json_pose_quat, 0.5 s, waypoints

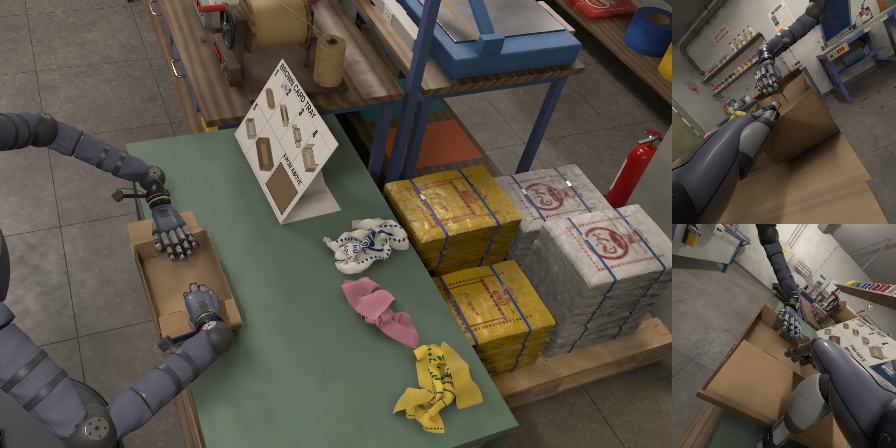R 495 -128 899, 0 37 -93, 2 93 37, 96, tips 15 -21 119, 21 106 124, 4 106 125, -12 107 121, -27 103 103. L 485 134 834, -2 -52 -86, -14 85 -51, 26, tips 49 -106 75, 26 -140 101, 4 -154 102, -18 -145 98, -40 -124 84. Base. Camera 313 -1116 2270, 33 62 -72, 93 -36 11
{"right": {"position": [0.495, -0.128, 0.899], "rotation": [0.000, 0.011, 0.982, 0.189], "gripper": 0.096, "thumb": [0.015, -0.021, 0.119], "index": [0.021, 0.106, 0.124], "middle": [0.004, 0.106, 0.125], "ring": [-0.012, 0.107, 0.121], "little": [-0.027, 0.103, 0.103]}, "left": {"position": [0.485, 0.134, 0.834], "rotation": [0.029, 0.067, -0.961, 0.266], "gripper": 0.026, "thumb": [0.049, -0.106, 0.075], "index": [0.026, -0.140, 0.101], "middle": [0.004, -0.154, 0.102], "ring": [-0.018, -0.145, 0.098], "little": [-0.040, -0.124, 0.084]}, "base": [0.000, 0.000, 0.000]}

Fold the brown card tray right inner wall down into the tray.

{"right": {"position": [0.496, -0.136, 0.933], "rotation": [-0.001, 0.011, 0.922, 0.388], "thumb": [0.018, -0.009, 0.123], "index": [0.021, 0.107, 0.124], "ring": [-0.012, 0.106, 0.121], "little": [-0.028, 0.105, 0.102]}, "left": {"position": [0.484, 0.135, 0.823], "rotation": [0.032, 0.068, -0.962, 0.263], "gripper": 0.028, "thumb": [0.051, -0.104, 0.077], "index": [0.027, -0.143, 0.097], "little": [-0.040, -0.120, 0.088]}}
